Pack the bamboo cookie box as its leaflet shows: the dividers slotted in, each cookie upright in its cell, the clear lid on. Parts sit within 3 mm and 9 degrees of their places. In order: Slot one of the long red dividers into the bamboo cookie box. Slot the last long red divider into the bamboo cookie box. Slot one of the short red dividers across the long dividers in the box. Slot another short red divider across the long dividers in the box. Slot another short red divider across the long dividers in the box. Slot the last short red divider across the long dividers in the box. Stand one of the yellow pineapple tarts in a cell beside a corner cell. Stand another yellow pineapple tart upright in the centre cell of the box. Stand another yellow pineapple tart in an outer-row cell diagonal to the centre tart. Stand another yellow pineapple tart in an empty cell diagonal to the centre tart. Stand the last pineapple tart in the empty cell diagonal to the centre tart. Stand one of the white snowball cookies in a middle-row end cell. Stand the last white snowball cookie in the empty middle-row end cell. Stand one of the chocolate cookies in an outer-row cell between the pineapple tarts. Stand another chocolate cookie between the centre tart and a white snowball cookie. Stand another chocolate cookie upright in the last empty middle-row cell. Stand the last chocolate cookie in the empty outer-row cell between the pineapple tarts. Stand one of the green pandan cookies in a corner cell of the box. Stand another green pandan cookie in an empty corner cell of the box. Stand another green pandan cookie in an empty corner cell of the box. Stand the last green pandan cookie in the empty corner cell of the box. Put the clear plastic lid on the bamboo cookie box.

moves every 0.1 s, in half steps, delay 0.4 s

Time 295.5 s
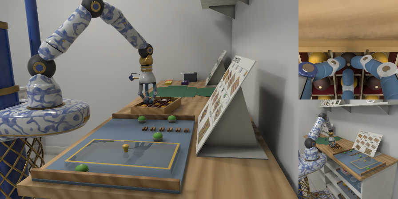C511 R498566581502600499580498560011t500486646i512506647m488507647e444453544

R500492500
R499484499
R499478499m500499500
R500478500
R500478500
R499484501
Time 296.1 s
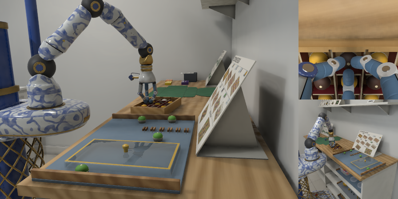C511 R498565581502600499580499560011t500486646i512506647m488507647e443453544

R499488501
hold
hold
hold
